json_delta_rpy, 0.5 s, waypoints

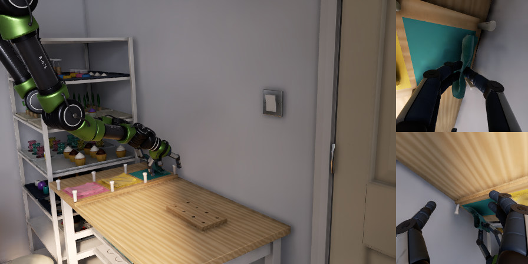R 669 -47 876, 41 34 -85, -83 53 -18, 99, tips 0 -59 146, 12 58 147, -12 58 147. L 707 148 873, 44 0 -90, 89 9 44, 0, tips 0 9 147, 12 -6 148, -12 -7 148. Base. Camera -183 -1423 1383, 59 78 -21, 80 -60 -3

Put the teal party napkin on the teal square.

{"right": {"position": {"x": -0.1, "y": 0.0, "z": 0.1}, "thumb": {"thumb_x": 0.0, "thumb_y": -0.3, "thumb_z": 0.0}, "index": {"index_x": 0.0, "index_y": -0.1, "index_z": -0.1}, "middle": {"middle_x": 0.0, "middle_y": -0.1, "middle_z": -0.1}}, "left": {"position": {"x": -14.3, "y": -1.3, "z": -16.6}, "rotation": {"roll": 0.5, "pitch": 1.7, "yaw": -0.3}, "thumb": {"thumb_x": 0.0, "thumb_y": -17.3, "thumb_z": -7.8}, "index": {"index_x": 0.0, "index_y": 13.1, "index_z": -6.0}, "middle": {"middle_x": 0.0, "middle_y": 12.9, "middle_z": -5.9}}, "base": {"forward": 0.1, "left": 0.2, "turn_left": 0.0}}
